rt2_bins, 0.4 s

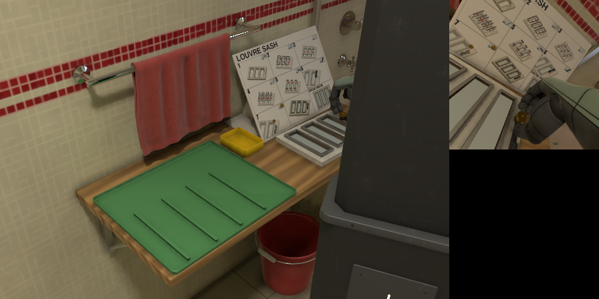R 721 215 51, 1 -1 -100, 56 83 0, 30, tips 19 31 148, 31 81 150, 8 81 149, -13 49 79. Base. Camera -752 54 832, 77 32 -55, 38 -93 0

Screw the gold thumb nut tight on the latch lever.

0 128 128 128 128 128 213 188 128 128 128 128 128 128 128 128 128 128 128 128 128 128 128
